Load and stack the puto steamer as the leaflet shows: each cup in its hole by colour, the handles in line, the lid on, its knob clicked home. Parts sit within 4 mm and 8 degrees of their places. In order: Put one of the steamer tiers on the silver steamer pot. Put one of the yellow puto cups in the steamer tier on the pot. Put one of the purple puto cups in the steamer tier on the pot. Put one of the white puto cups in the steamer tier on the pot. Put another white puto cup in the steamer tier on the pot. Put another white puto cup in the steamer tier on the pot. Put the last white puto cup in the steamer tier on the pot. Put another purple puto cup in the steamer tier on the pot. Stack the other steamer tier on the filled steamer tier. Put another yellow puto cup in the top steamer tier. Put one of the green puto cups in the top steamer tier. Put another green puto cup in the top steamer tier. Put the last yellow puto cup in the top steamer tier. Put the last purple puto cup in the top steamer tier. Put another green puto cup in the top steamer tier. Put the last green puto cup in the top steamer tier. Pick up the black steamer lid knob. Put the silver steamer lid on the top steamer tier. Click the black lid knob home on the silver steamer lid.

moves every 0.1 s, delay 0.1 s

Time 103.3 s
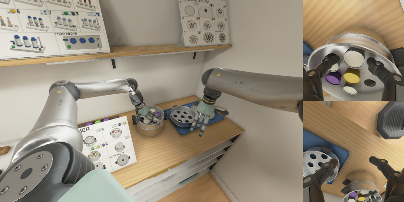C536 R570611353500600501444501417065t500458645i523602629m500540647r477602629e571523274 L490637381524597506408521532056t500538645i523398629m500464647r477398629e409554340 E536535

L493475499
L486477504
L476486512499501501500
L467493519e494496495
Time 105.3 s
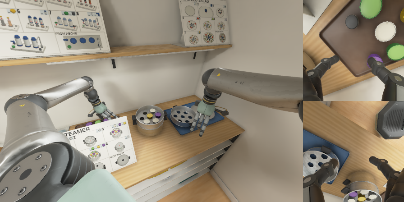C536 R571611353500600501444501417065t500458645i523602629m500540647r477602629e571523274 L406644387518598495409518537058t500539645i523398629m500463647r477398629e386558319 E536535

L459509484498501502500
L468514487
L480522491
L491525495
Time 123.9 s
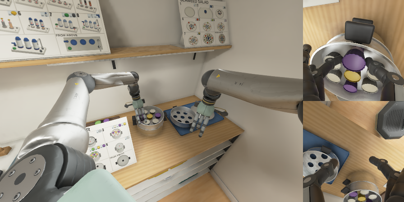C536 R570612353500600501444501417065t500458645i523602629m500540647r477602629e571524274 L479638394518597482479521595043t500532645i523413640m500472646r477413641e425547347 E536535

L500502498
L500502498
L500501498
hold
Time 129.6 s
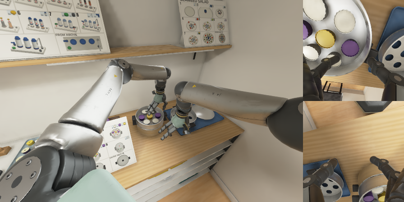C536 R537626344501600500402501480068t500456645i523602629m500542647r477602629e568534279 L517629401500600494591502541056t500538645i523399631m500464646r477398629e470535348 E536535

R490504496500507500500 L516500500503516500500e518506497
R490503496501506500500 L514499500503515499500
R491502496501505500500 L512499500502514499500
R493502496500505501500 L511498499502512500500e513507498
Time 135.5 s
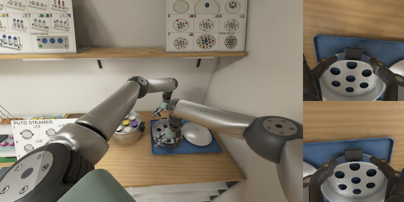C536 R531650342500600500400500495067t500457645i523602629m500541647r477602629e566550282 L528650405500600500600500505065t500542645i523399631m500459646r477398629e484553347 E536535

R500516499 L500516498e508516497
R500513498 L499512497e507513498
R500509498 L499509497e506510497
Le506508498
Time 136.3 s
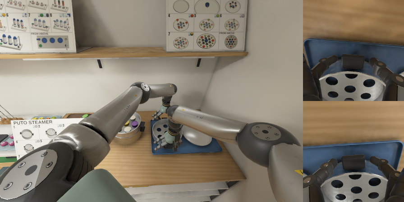C536 R531657342500600500400500495067t500457645i523602629m500541647r477602629e565555282 L528657405500600500600500505065t500542645i523399631m500459646r477398629e485558346 E536535

hold
L499499497
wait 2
Rt500503500m500497500 Lt500496500i500498498m500504500
Rt500505500m500495500 Lt500495500m500505500
Rt500505500m500495500 Lt500495500m500505500
Rt500505500m500495500 Lt500495500m500505500
Rt500505500m500495500 Lt500495500m500505500
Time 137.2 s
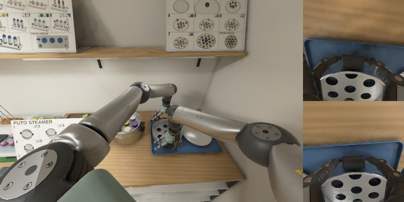C536 R531657342500600500400500495059t500461645i523602629m500537647r477602629e565555282 L528657405500600500600500505057t500538645i523400631m500464647r477398629e485558346 E536535

Rt500505500m500495500 Lt500495500m500505500
Rt500505500m500495500 Lt500495500m500505500
Rt500505500m500495500 Lt500495500m500505500
Rt500505500m500495500 Lt500495500m500500501
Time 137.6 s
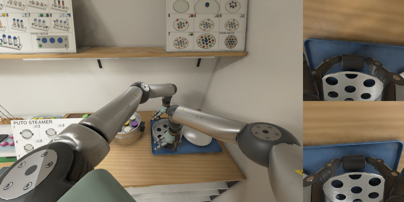C536 R531657342500600500400500495048t500466645i523602629m500532647r477602629e565555282 L528657405500600500600500505047t500533645i523400631m500469647r477398629e485558346 E536535

Rt500505500m500499500 Lt500499500m500501500
Rt500504499m500493498 Lt500492498i500499499m500514497r500502502
Rt500511497i500496504m500481494r500496504 Lt500484495i500502502m500527491r500505505
Rt500519494i500494505m500469489r500494505 Lt500478493i500505504m500534487r500506505
Rt500521494i500494505m500467488r500494505 L499498497i500507505r500506505
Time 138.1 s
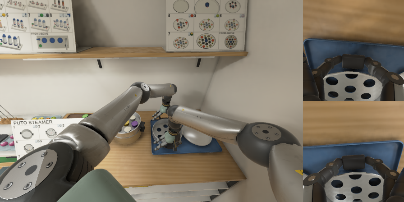C536 R531657342500600500400500495043t500469645i523601631m500529646r477601631e565555282 L528657405500600500600500505042t500531645i523401633m500471646r477400632e485558346 E536535

Rt500522493i500494505r500494505 Lt500478493i500507505m500533487r500506505
Ri500494505r500494505 Li500507505r500507505
Ri500493505m500468488r500493505 Li500507504r500507505
Li500507504
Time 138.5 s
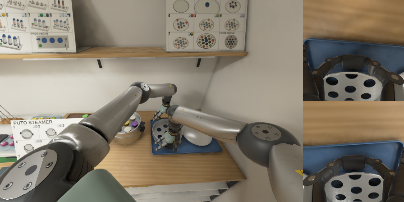C536 R531657342500600500400500495042t500469644i523594637m500529646r477594637e565555282 L528657405500600500600500505042t500530645i523410639m500471646r477408638e485558346 E536535

Li500505503r500505503
R500498498i500496503r500496503 Li500506503
R500496498i500495503r500495503 L499496497
R501494498i500496502r500496502 L499493497r500503502
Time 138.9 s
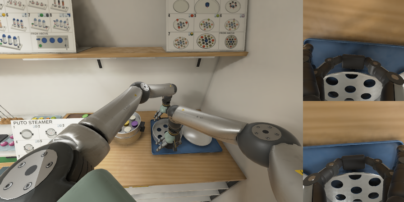C536 R530657342500600500400500495042t500469644i523588640m500529646r477588640e565554282 L528657405500600500600500505042t500530645i523417643m500471646r477414641e485558346 E536535

R501492498i500500499r500500499 L499491497i500504501r500503502
R500489498i500499500r500499500 L500489497
R500486498i500496502r500496502 L500486498i500502501r500501500
R500482498i500494503r500494503 L500481497
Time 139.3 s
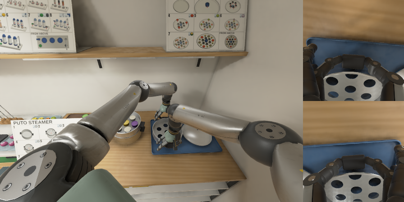C536 R531653342500600500400500495042t500469644i523585642m500529646r477585642e566552282 L528653405500600500600500505042t500530645i523422645m500471646r477416643e484555347 E536535

R500477499 L499476497
R500472499 L499471497r500502501
R500470498i500497501r500497501 L500469496
R500468498 L500467497r500504502
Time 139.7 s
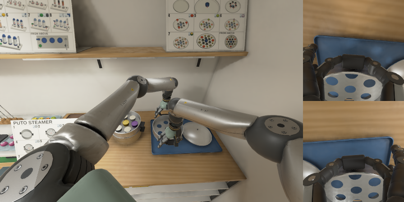C536 R531643342500600500400500495042t500469644i523580644m500529646r477580644e567545281 L528643405500600501600500505042t500530645i523422645m500471646r477417643e482548347 E536535

R501467498 L499467497
R501469499e495478497 L499468497
R500471498e493475496 L499471497
R499475498e493480497 L499476497
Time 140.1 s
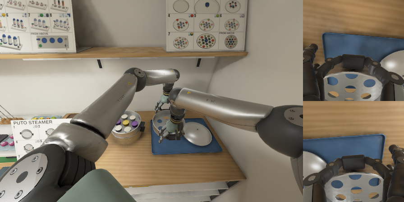C536 R531629342500600500400500495042t500469644i523577645m500529646r477577645e567535279 L528628405500600501600500505042t500530645i523422645m500471646r477420645e482541346 E536535

R500480498e495488498 L499480497
R501485498 L500485497
R501490498 L500490497
R501494498 L499493498
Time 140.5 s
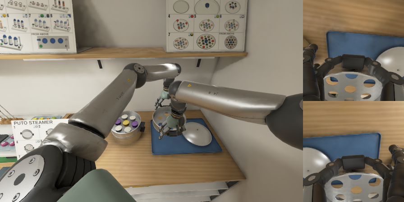C536 R531623342500600500400500495042t500469644i523577645m500529646r477577645e567531278 L528622405500600500600500505042t500530645i523422645m500471646r477420645e482537345 E536535

hold
hold
hold
B500501504
B499502515
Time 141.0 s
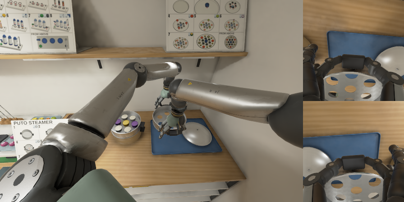C536 R531622342500600500400500495042t500469644i523577645m500529646r477577645e566531278 L527621405500600500600500505042t500530645i523422645m500471646r477420645e482537345 E536535

B497505530
B495507545
R496498498 B494509557
B493510565
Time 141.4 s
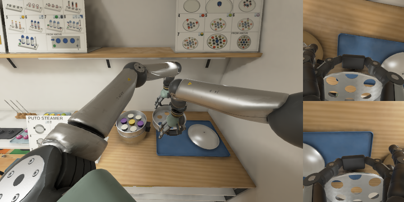C536 R530622342500600500400500495042t500469644i523577645m500529646r477577645e563531280 L527621405500600500600500505042t500530645i523422645m500471646r477421645e477537345 E536535

B493511569
B493510569
B494509563
B495508554
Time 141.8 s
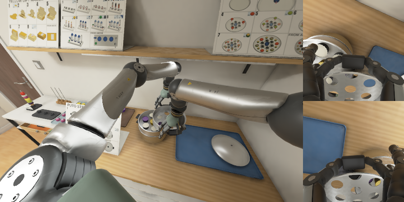C536 R531622342500600500400500495042t500469644i523577645m500529646r477577645e565531279 L528622405500600500600500505042t500530645i523422645m500471646r477421645e480537344 E536535

B496506542
B497504527
B499502512
hold
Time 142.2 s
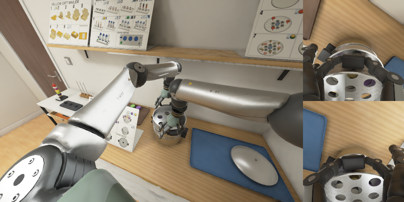C536 R531622342500600500400501495042t500469644i523577645m500529646r477577645e567531278 L528621405500600500600500505042t500530645i523422645m500471646r477421645e483537345 E536535

hold
hold
hold
hold
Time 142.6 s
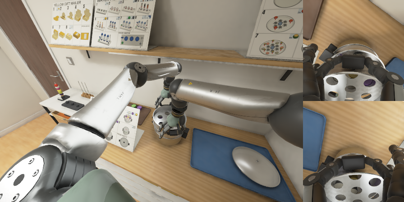C536 R531622342500600500400500495042t500469644i523577645m500529646r477577645e566531278 L527621405500600500600500505042t500530645i523422645m500471646r477421645e482537345 E536535

R501499498 L500498497
R504499497 L503498496 B499503500
R507498495 L506498494 B499506500
R508498494 L507498493 B498508499
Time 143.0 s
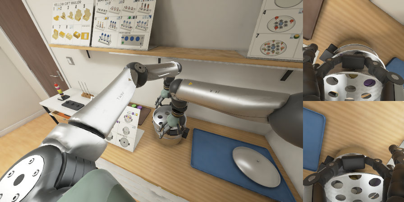C536 R532622341500600500400500495042t500469644i523577645m500529646r477577645e567531278 L529621405500600500600500505042t500530645i523422645m500471646r477421645e483537345 E536535

R509498494 L509498493 B498510500
R511499492 L511498492 B497512500
R512499492 L512498491 B497514500
R513499492 L511499491 B497514499
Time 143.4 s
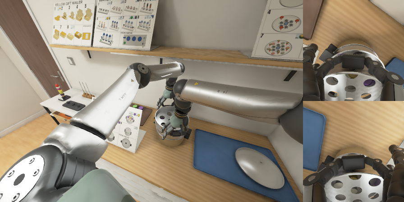C536 R537622339500600500400500495042t500469644i523577645m500529646r477577645e573530276 L534621403500600500600500505042t500530645i523422645m500471646r477421645e487538343 E536535

R513498492 L512499491 B497514499
R513498492 L511499491 B497513500
R512499493 L510499492 B497512500
R509499494 L508499493 B497510500
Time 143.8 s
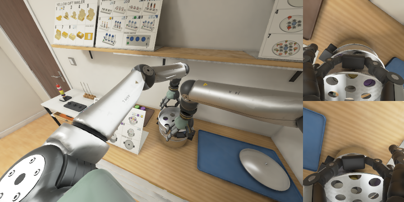C536 R542622337500600501400500495042t500469644i523577645m500529646r477577645e578530275 L538621401500600500600500505042t500530645i523422645m500471646r477421645e491539342 E536535

R508499495 L507499494 B498509500
R505498496 L504498495 B499506500
R503499497
L500499496
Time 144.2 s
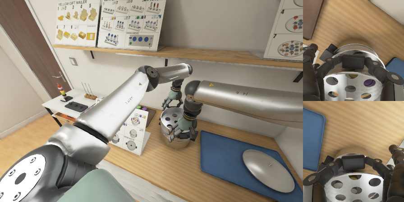C536 R544622336500600500400500495042t500469644i523577645m500529646r477577645e580529273 L541621400500600500600500505042t500530645i523422645m500471646r477421645e494539340 E536535

hold
hold
hold
hold
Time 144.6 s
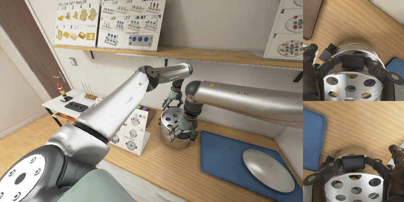C536 R544622336500600500400500495042t500469644i523577645m500529646r477577645e580529274 L541621400500600500600500505042t500530645i523422645m500471646r477421645e493539341 E536535

R502499498500498500500 L497499497500498500500
R505499498500496500500e499496499 L495499496500496500500
R507499498500494500500e500495498 L493500496500494500500
R508499498500493500500 L491500496500493500500
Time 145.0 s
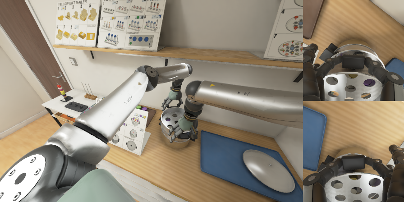C536 R546622336500600500401500489042t500469644i523577645m500529646r477577645e580528273 L540622399500600500599500510042t500530645i523422645m500471646r477421645e491539342 E536535

R509500499500492500500 L490499496501492500500
R512500500500490500500 L489499496501490500500
R513500501500488500500 L487499494500488500500e485496505
R514499502501487500500 L485499493500486500500e483495505
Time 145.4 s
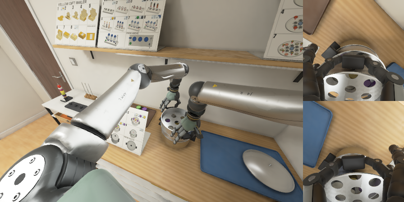C536 R550623337500600500403500477042t500469644i523577645m500529646r477577645e581527272 L536622399500600501597500522042t500530645i523422645m500471646r477421645e483537344 E536535

R516498504501485500500 L483499492500485500500
R517498506500483500500 L482498491500484500500
R518499508500483500500 L484497490500483500500e482496504
R518499510501482500500 L484497490500482499500e482495503
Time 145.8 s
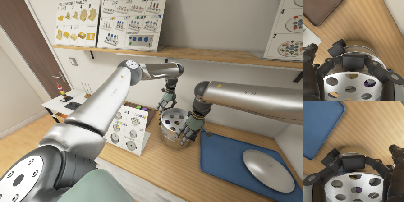C536 R558623340500600500412500452042t500469644i523577645m500529646r477577645e581526271 L528623396499600501588500548042t500530645i523422645m500471646r477421645e472535347 E536535

R516498511501482500500 L485497489500482499500e484498502
R515498511500483500500 L485496488500483500500e486498502
R514498513500485500500 L488496489500485500500e491496501
R514499514501486500500 L492498491500486500500e493498500
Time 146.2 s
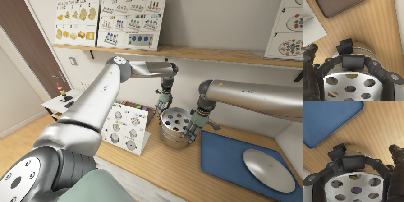C536 R565623346500600500426500433042t500469644i523577645m500529646r477577645e577527273 L522622393500600501575500566042t500530645i523422645m500471646r477421645e464532348 E536535

R513500513501488500500e487515509 L494500492500487500500
R512500511500489500500e487518510 L496499493500489500500
R509500509500491500500 L497499493499491500500
R506499507501493500500 L497499494500493500500
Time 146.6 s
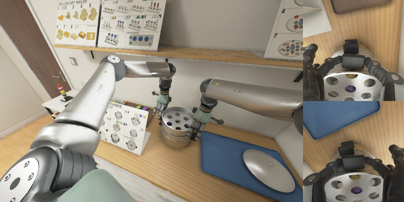C536 R570623353499600500440500420042t500469644i523577645m500529646r477577645e573531276 L520622390500600500560500580042t500530645i523422645m500471646r477421645e460532348 E536535

R504498505500494500500 L497499494500494500500
R503497504500496500500 L498498495500495500500e503498499
R501497502501498500500 Le505497499
hold
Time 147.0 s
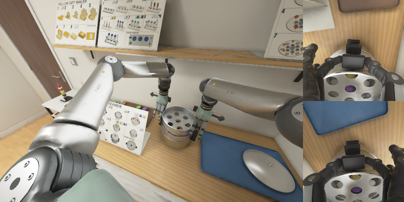C536 R572622355499600500446500416042t500469644i523577645m500529646r477577645e570533278 L519622389499600500554500584042t500530645i523422645m500471646r477421645e459531348 E536535

hold
hold
R500500497 L502499498
R501501496 L502500498
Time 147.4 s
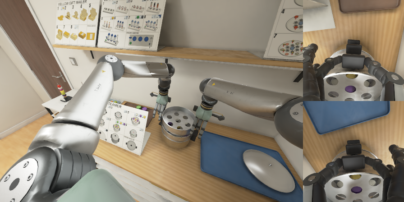C536 R572622356499600501446500416042t500469644i523577645m500529646r477577645e570533278 L519622389500600500554500584042t500530645i523422645m500471646r477421645e459532348 E536535

R501503496 L502502497
R501504496 L502504497
R500505497 L501504498
R499505497 L501504498
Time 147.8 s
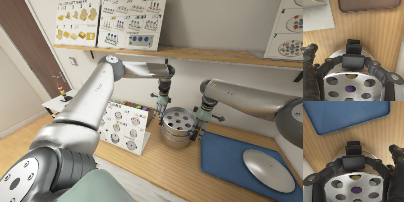C536 R573624355499600501446500416042t500469644i523577645m500529646r477577645e571534278 L519624389500600500554500584042t500530645i523422645m500471646r477421645e459533349 E536535

R499505497 L501504498
R499504497 L501503497
R500502498 L501501497
R500501498 L501500497
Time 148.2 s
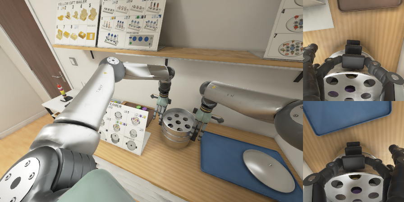C536 R572626355499600501446500416042t500469644i523577645m500529646r477577645e572535278 L519626389499600500554500584042t500530645i523422645m500471646r477421645e460534349 E536535

R499502497 L501500498
L501500498
hold
hold
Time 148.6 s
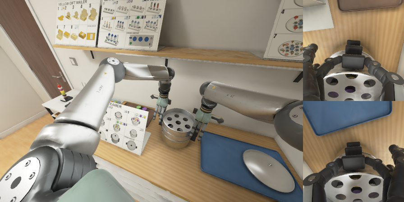C536 R573627355499600501446500416043t500468644i523577645m500529646r477577645e572535278 L520626389500600500554500584043t500531645i523422645m500470646r477421645e460534349 E536535

Rt500511497m500483496 L501500498t500489497m500518495
Rt500499500m500499500 Lt500499500m500501500
Rm500501500 Lt500501500m500499500
hold
R500502498t500500499m500501500 Lt500501500
Rt500499500 Lt500501500m500499500
Rt500495500i500502499m500505500r500502499 Lt500505500i500498499m500496500r500498499
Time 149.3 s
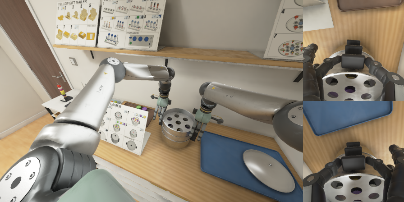C536 R572627355499600501446500416047t500467644i523577645m500531646r477577645e572535278 L520627389500600500554500584047t500533645i523422645m500468646r477421645e460534349 E536535

Rt500491500i500512494m500509500r500512494 Lt500508500i500487493m500493500r500488493
Ri500517491m500508500r500517491 Lt500507500i500486492m500494500r500484490
Rt500495500i500516490m500504500r500516490 Lt500504500i500486492m500497500r500484489
Ri500513491r500513491 Li500487491r500488491
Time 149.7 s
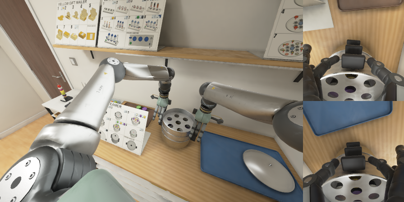C536 R572627355499600501446500416062t500459644i523592637m500539646r477592637e572535278 L520627389500600500554500584059t500539645i523409638m500462646r477407636e460534349 E536535

Rt500500501i500509493r500509493 Li500489492r500492493
R500499497i500506495r500506495 Lr500495496
Ri500503497r500503497 Lr500497498
Lr500498499
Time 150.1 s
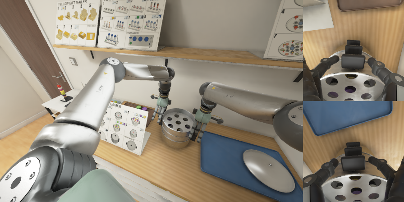C536 R572627355499600501446500416062t500459645i523600632m500539646r477600632e572535278 L520627389500600500554500584059t500539645i523399631m500462646r477397629e460534349 E536535

Ri500503497r500503497 Li500499499
hold
Li500498498
hold
R500499497
L501499498
R500499497
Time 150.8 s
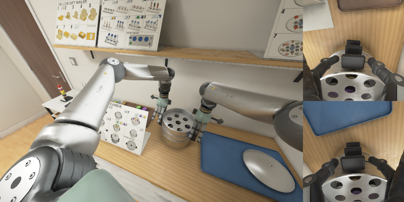C536 R572627355499600501446500416062t500459645i523600632m500539646r477600632e572535278 L520627389500600500554500584059t500539645i523399631m500462646r477398629e460534349 E536535

hold
hold
R502498496 L495499501
R504497494 L489498504
R507496492e504504500 L485497507
